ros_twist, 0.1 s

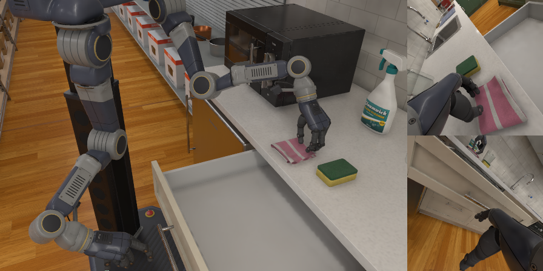R 253 -398 2, 22 13 -97, 84 48 26, 96, tips 15 -13 123, 24 106 124, 7 106 125, -10 40 66, -22 39 59. L 615 76 174, -7 5 -100, -78 61 9, 25, tips 15 -27 124, 24 -67 126, 6 -67 125, -10 -40 66, -21 -39 60. Camera 664 -846 783, -33 77 -55, 92 39 0

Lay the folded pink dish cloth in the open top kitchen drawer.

right_twist: {linear: {x: 0.000, y: 0.000, z: 0.000}, angular: {x: 0.00, y: 0.00, z: 0.00}}
right_gripper: {position: 0.096}
right_thumb: {thumb_x: 0.000, thumb_y: 0.000, thumb_z: 0.000}
right_index: {index_x: 0.000, index_y: 0.000, index_z: 0.000}
right_middle: {middle_x: 0.000, middle_y: 0.000, middle_z: 0.000}
right_ring: {ring_x: 0.000, ring_y: 0.000, ring_z: 0.000}
right_little: {little_x: 0.000, little_y: 0.000, little_z: 0.000}
left_twist: {linear: {x: -0.079, y: 0.049, z: 0.137}, angular: {x: -0.10, y: -0.24, z: -0.07}}
left_gripper: {position: 0.026}
left_thumb: {thumb_x: 0.000, thumb_y: 0.000, thumb_z: 0.000}
left_index: {index_x: 0.000, index_y: 0.000, index_z: 0.000}
left_middle: {middle_x: 0.000, middle_y: 0.000, middle_z: 0.000}
left_ring: {ring_x: 0.000, ring_y: 0.000, ring_z: 0.000}
left_little: {little_x: 0.000, little_y: 0.000, little_z: 0.000}
